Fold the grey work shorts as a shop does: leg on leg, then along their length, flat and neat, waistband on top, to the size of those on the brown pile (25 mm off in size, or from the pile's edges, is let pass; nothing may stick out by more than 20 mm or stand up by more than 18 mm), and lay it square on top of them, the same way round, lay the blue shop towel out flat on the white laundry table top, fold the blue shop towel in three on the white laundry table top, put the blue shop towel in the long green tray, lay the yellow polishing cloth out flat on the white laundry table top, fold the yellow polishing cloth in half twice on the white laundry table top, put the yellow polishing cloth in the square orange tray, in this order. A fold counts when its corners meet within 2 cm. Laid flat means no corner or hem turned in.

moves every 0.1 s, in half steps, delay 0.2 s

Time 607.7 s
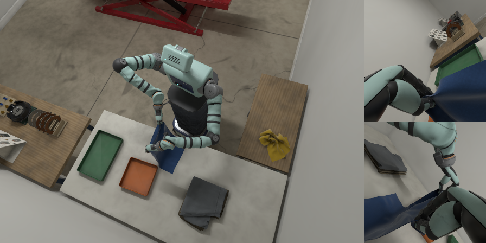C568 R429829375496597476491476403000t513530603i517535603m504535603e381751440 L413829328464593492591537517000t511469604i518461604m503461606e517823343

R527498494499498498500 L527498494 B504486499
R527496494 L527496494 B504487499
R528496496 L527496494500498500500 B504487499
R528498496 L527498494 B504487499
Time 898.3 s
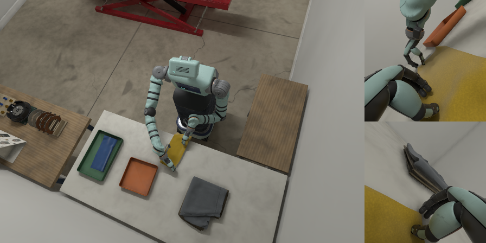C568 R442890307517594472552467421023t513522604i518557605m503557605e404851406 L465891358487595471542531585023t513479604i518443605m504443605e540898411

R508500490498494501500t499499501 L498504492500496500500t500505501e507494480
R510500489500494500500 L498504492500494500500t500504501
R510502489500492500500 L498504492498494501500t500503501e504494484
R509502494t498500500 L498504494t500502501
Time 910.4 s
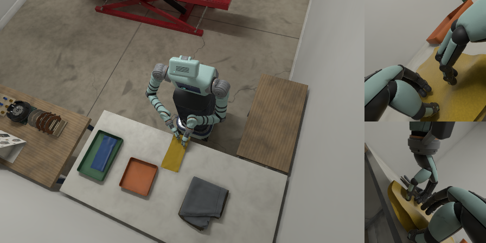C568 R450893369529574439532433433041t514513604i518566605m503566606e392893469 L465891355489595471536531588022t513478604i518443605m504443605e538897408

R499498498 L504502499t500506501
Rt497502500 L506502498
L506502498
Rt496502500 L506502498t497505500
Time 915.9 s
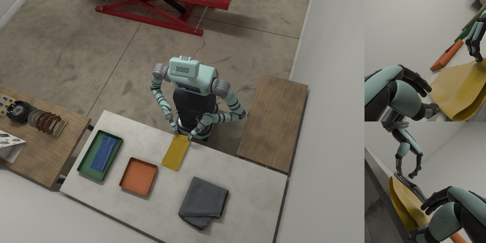C568 R446894380522572434523430432040t512513605i518566605m503566606e400896486 L478884362462582457554557561022t512479604i518443605m504443605e576886409

L506508517495510505500
L508512521494512508500
L508514521494514508500
L506514521494516508500
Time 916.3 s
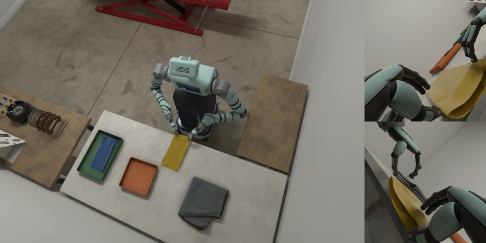C568 R447894380522572434523430432040t512513605i518566605m503566606e400896486 L478885364458580457556561557037t512485604i518436605m504436605e580885411

L508514521494516508500
L509514520494514508500
L507510519495512505500
L504506514497508503500
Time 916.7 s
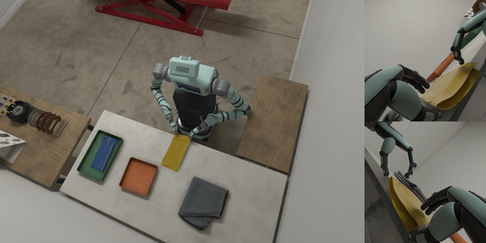C568 R447894380522572434523430432040t512513605i518566605m503566606e400896486 L480889368448575458558567547039t512486604i518435605m504434605e587881417

L502502508
hold
hold
hold
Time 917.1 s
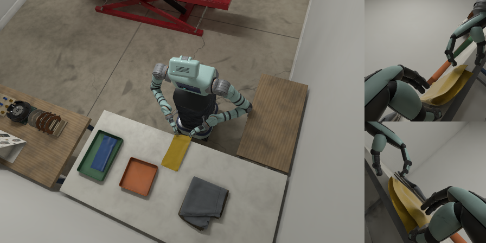C568 R447894380522572434523430432040t512513605i518566605m503566606e400896486 L481891371443572460559569542039t512486604i518435605m504434605e589880420

hold
L499498502
L498498501
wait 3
R502498499t500496500i500504500m500504500 L499496502
R506498498
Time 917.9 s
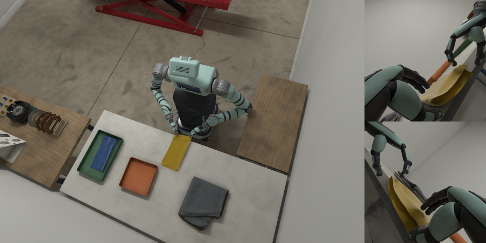C568 R447894380522572434523430432040t512513605i518566605m503566606e400896486 L481891371444572460559569542039t512486604i518435605m504434605e589880420

R511496495
R513496493
R513498493
R513498493
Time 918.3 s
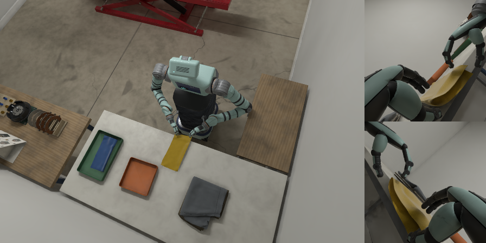C568 R448894378522572434523430432047t512510605i518569605m503570605e402897485 L481891371444572460559569542039t512486604i518435605m504434605e589880419

R510498491
R507498488
R503498489
R499500490
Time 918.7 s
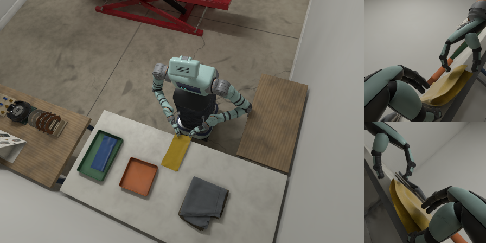C568 R451894376522572434523430432048t512509605i518569605m503570605e404898482 L481891371444572460559569542039t512486604i518435605m504434605e589880419

R497500490
R498496492
R496494493
R494496493
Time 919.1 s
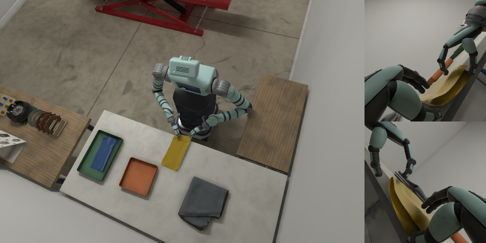C568 R451895373522572434523430432048t512509605i518569605m503570605e404898480 L481891371443572460559569542039t512486604i518435605m504434605e589880419

R496496493
R498496492
R499492496
R500488500
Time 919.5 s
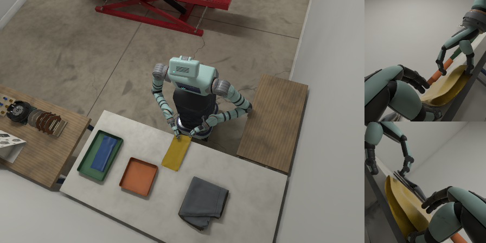C568 R450894371522572434523430432048t512509605i518569605m503570605e404898478 L481891371444572460559569542039t512486604i518435605m504434605e589880420

R501486502
R501486502
R501486502
R502486501
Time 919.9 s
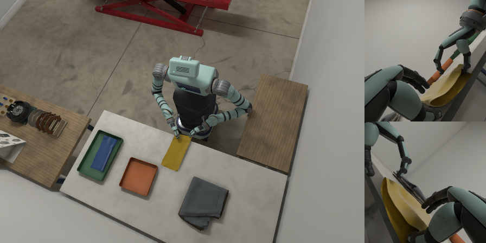C568 R450892371522572434523430432048t512509605i518569605m503570605e403898476 L481891371443572460559569542039t512486604i518435605m504434605e589880420

R501490502
R498492501
hold
hold
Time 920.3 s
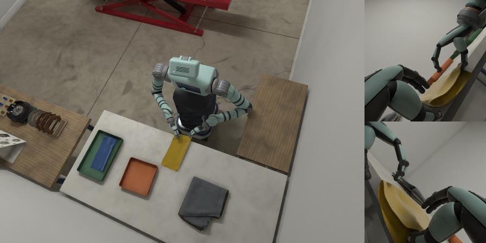C568 R450891370522572434523430432048t512509605i518569605m503570605e403898475 L481891371443572460559569542039t512486604i518435605m504434605e589880420

hold
hold
hold
R499498504
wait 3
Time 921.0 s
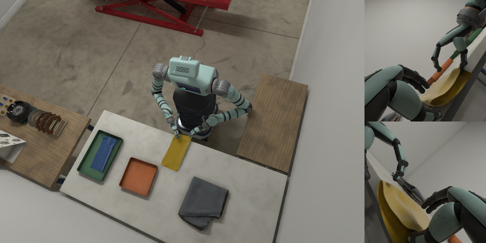C568 R450890371522572434523430432048t512509605i518569605m503570605e403898475 L481891371443572460559569542039t512486604i518435605m504434605e589880420

R497496503t500506500i500494500m500494500
R495496503t500512500i500489500m500488500
R495496505t500504500i500498500m500499500
R495498505t501509498i500495499m500498499
Rt500502500i500496500m500496500
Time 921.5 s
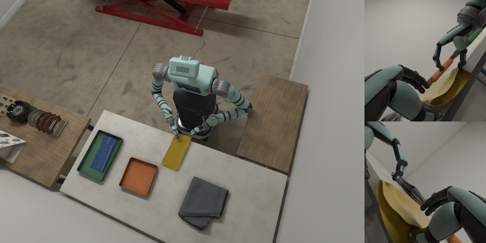C568 R449890371522572434523430432033t512516605i518562605m503562606e403898476 L481891371443572460559569542039t512486604i518435605m504434605e589880420

R497496503t500503500m500495500
R497496505t500499500i500499500m500498500
Rt501506499i500496499m500498499
Rt500501500i500499500m500498500
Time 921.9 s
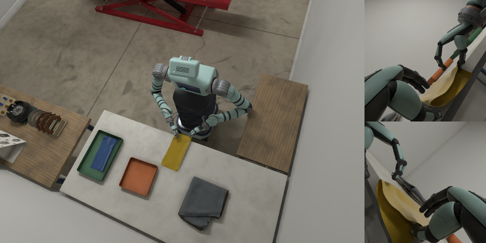C568 R448890371522572434523430432027t513520604i518559605m503560605e402897476 L481891371443572460559569542039t512486604i518435605m504434605e589880420

Rt500502500i500498500m500498500
Rt500508498i500494499m500496499
Rt500503500i500497500m500496500
R499498504t500502501i500497501m500496501
R498500507i500498501m500496501
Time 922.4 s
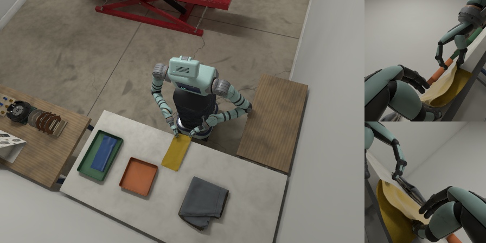C568 R448890372522572434523430432017t513526603i518554604m503556605e402897477 L481891371443572460559569542039t512486604i518435605m504434605e589880420

R498500507t500502501i500496500m500495500
R498500507t500504500i500494500m500494500
R496502507t500505500i500495500m500494500
R495502505t500505500i500494500m500494500
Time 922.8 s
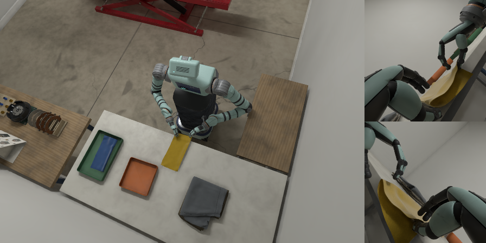C568 R448891373522572434523430432011t513527605i518550605m503551606e402897478 L481891371443572460559569542039t512486604i518435605m504434605e589880420

Rt500505500i500494500m500494500
Rt500505500i500494499m500494499
Rt500505500i500494498m500494499
Rt500506500i500494498
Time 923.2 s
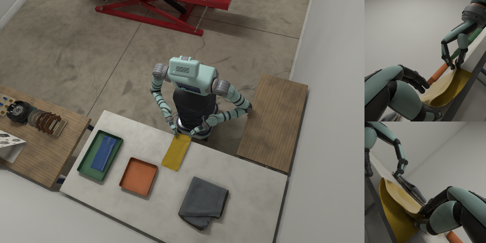C568 R447891373522572434523430432000t513532605i518544606m503543606e401897479 L481891371444572460559569542039t512486604i518435605m504434605e589880420

Rt500506499i499497499m500499499
Rt501512496i499493498m501496498
Rt502518493i498488496m501493497
Rt502521491i498486494m501492496
hold
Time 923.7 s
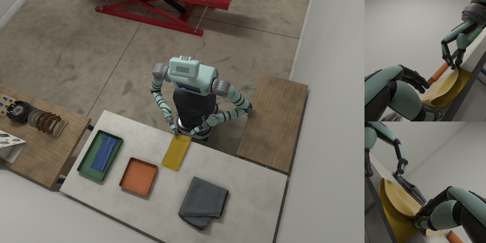C568 R447891373522572434523430432000t513533606i518543606m503542606e401897479 L481891371443572460559569542039t512486604i518435605m504434605e589880420

Rm500492496
hold
R501498504
R502498506i498488495
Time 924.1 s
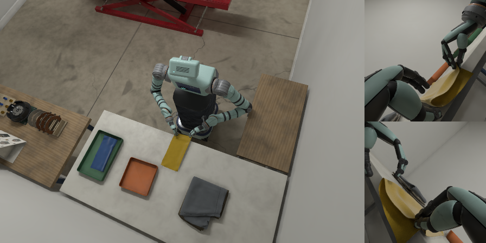C568 R447891373522572434523430432000t513532606i518541605m503540606e401897479 L481891371443572460559569542039t512486604i518435605m504434605e589880420

R502500508
R503500510
R505500511
R505500511
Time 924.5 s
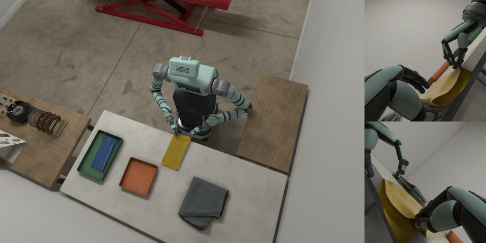C568 R448892374522572434523430432000t512532606i518541605m502539605e401897480 L481891371443572460559569542039t512486604i518435605m504434605e589880420

R504498509
R504498507
R502498508
hold
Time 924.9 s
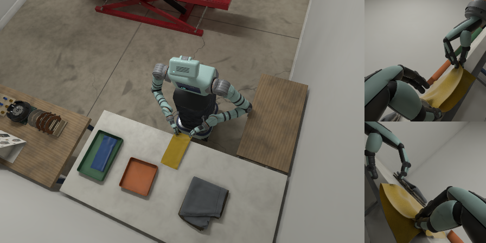C568 R449892376522572434523430432000t512532606i518541605m502538605e402897481 L481891371443572460559569542039t512486604i518435605m504434605e589880420

hold
hold
R500496500 L503488505499502498500t500498500i500501500m500501500e510486483
L504480509503504495500t500494500i500505500m500505500
